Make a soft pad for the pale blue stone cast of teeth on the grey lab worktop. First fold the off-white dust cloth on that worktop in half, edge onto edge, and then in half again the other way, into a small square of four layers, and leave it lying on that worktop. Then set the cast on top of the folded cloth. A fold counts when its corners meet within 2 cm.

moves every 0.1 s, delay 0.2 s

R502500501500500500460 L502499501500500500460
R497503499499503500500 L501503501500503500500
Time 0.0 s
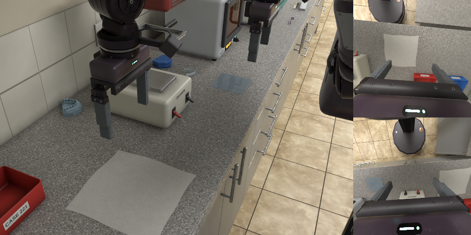C535 R554590454500600500457500410110e610498508 L479590378500600500457500410110e548512346

R490508495498507499500 L499508501501507501500
R483514492497511499500 L498513501501511501500
R479518490496514499500 L497517500501515500500
R477519490495516499500 L497519501501516500500
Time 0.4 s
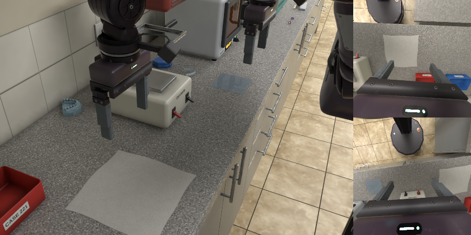C535 R549593452501600497448499415088e604500507 L478593379499600501448501415083e547513345

R476520490495517499500 L497519502502516501500
R477520489495517499500 L497518502502517501500
R477519489494516499500 L497519501502517501500
R477519489494516499500 L497519501502517501500
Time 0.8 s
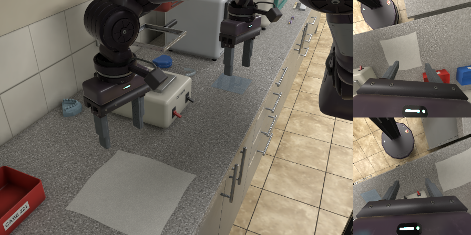C535 R538602447502599490428494431070e591507506 L476602379500600503428502431070e544516344

R476519490495517499500 L497519502502517501500
R476520489495517499500 L497519502501516501500
R476520489495516499500 L497519501501516501500
R477519489495516499500 L497518501502516501500
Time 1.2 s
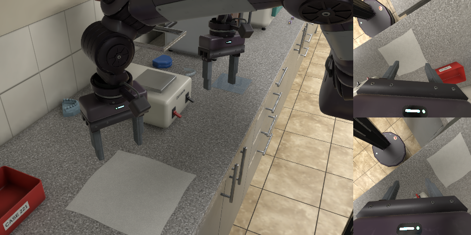C535 R527611442501598481413492452070e581516506 L474611379500600506413503451070e541518344

R477519489495516499500 L497518501502517501500
R476519489495516499500 L497519501502517501500
R476519490495516499500 L497519501501516501500
R476519490495517498500 L497519501501516501500
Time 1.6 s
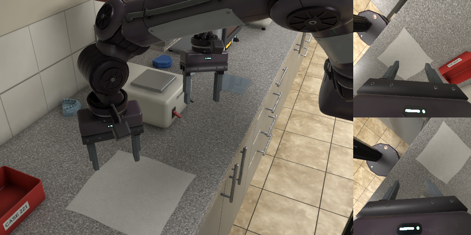C535 R515620437498597474404491475070e572526504 L471620380501600509403503475070e537521345

R476520489495517498500 L496519502502517501500
R477520489495516499500 L497519502502517501500
R477519489495516500500 L497519501502517501500
R477518489495517499500 L497518501502516501500
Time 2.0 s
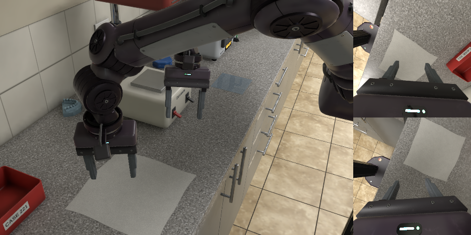C535 R504629432494595468400494501070e566537501 L469630380503599510400503501070e533524348

R476519489495517499500 L497518501501516501500
R476519489495516499500 L497518502501516501500
R478518490495515499500 L497518502502516501500
R481515492496513499500 L497515501502514501500
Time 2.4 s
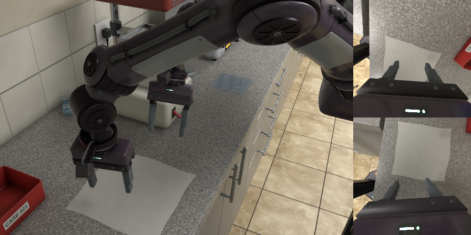C535 R493638427487592464404497526070e561549496 L467638380505599512403501526070e528527351

R486512494497511500500 L499511501501510501500
R493507496498507500500 L500506501500506501500
R498501499
hold
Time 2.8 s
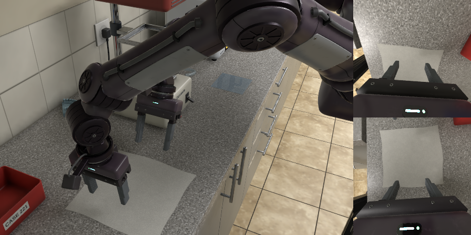C535 R486644424483591462409500542070e559556492 L466644381506599513409500541070e525530354

R502499501
L502499500
hold
hold
R504498501 L503498500
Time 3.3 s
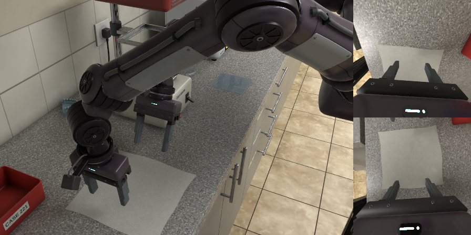C535 R485644424483591462409500542070e559556491 L466644381506599513409500542070e525530354

hold
hold
hold
R502501500 L502500500
R503510499 L503510499
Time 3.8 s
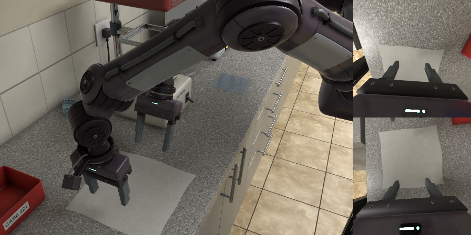C535 R486644424482591462409500542070e559556492 L466644381506599513409500542070e526529353

R504519498 L504520498
R504525497500499500500 L504526498
R503526498 L504526498501499500500
R502522498 L503523499
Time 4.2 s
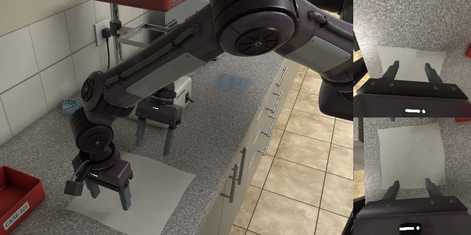C535 R486650423483591462409500541070e559561490 L467650380506599512409500542070e523534354

R502517500 L502517500
R503509501 L502508501
hold
hold
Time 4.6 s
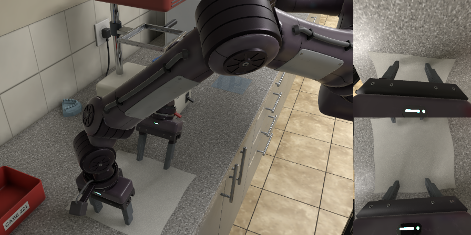C535 R487659422483591462409500541070e558565488 L467660380506599513409500541070e521538354

L502499500
hold
R501501501 L501501500
R502502501 L502502500
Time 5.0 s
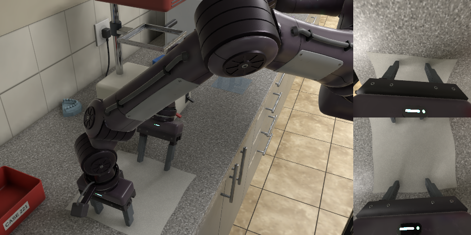C535 R487659422483591462409500541070e558565488 L467660380506599513409500541070e521539354

R502503500 L502502500
R502503500 L501502501
R503503501 L501503500
hold
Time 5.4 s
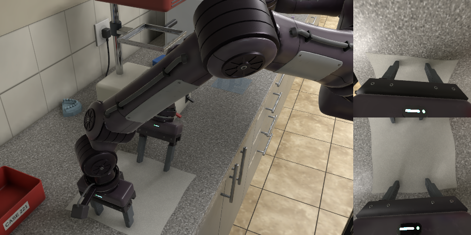C535 R487660423482591461409500541070e558566488 L467661380506599513409500541070e521539354

hold
L502503500
L502503500500500501500
hold
hold
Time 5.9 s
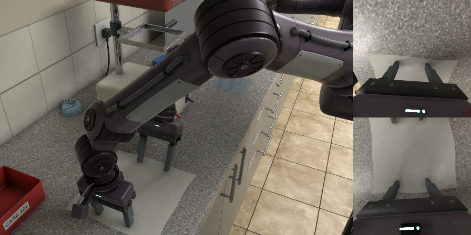C535 R487660423482590461409500541070e558566488 L467661380505599513409500541070e520539354

R502503500500500500491 L502503500500500500491
hold
hold
hold
hold
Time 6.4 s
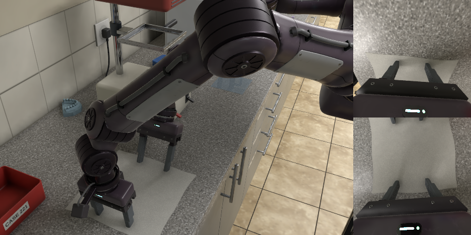C535 R487660423482590461409500541070e558566488 L467661380505599513409500541070e520539354

R502503501501500500491 L501503500501500501491
hold
R502503501500500500491 L501503500500500500491
hold
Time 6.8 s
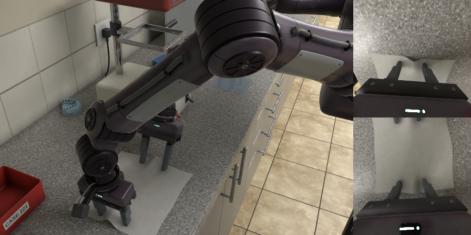C535 R487660422482590461409500541052e558566488 L467661380505599513409499541053e521539354

R501503501501500499491 L501503500500500501491
hold
R502503501500500500491 L502503500501500500491
hold
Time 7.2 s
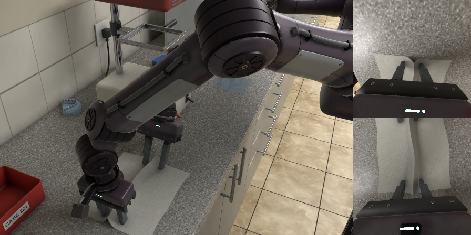C535 R487660422483591461409500541035e558566488 L467661380505599513409499541036e521539354

R502503501501500500491 L501503500500500500491
hold
R502503501500500500492 L501503500500500500492
hold
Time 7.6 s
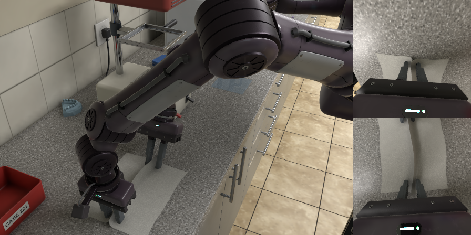C535 R487660422482591461409500541018e558566488 L467661380505599513409500541018e520539354

R502503501500500499496 L502503500500500500495
hold
R502503501501500500497 L503503499500500500497
hold
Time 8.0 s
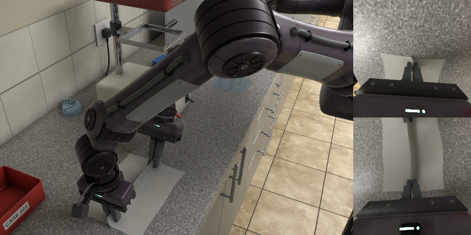C535 R487660422483590461409500541003e558566488 L467661380505599513409499541003e520539354

hold
hold
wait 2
R499490502 L500490501
R496477504 L497476502
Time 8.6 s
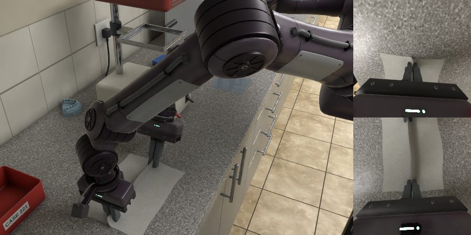C535 R487660422482590461409500541003e558566488 L467661380505599513409499541003e521539354

R493466505 L492464504
R492461506 L492459506
R488460508 L488459508
R487465508 L487464507
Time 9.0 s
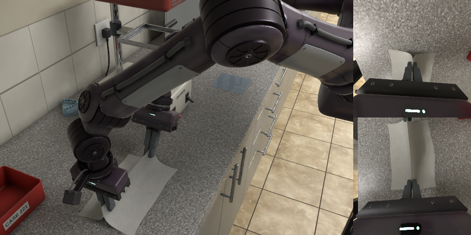C535 R483647424483591461409500541003e559559489 L464648381505599513409499541003e524533354

R495482503 L495481503
R507501498 L505499498
R516514494 L514513494
R520519492 L519519492
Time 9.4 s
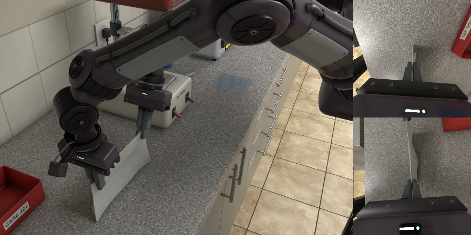C535 R480639425483591462409500541003e559555488 L461639383506599513409500541003e525529356

R522521492 L522522491
R522521492 L522521491
R521519493 L521519492
R521517493 L521517492
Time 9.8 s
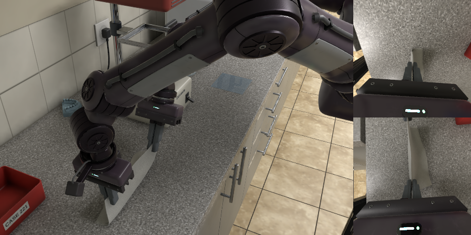C535 R489648421482591461409500541003e559558492 L469648379505599513409499541003e526532350

R522515492 L521515492
R522514492 L521515491
R520512492 L520513492
R517511493 L517511493
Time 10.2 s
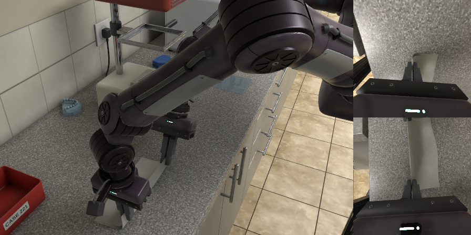C535 R497655418482591461409499541003e559561494 L478656375505599513409499541003e528534345

R510506497 L510506496
hold
R502500501
L502499500
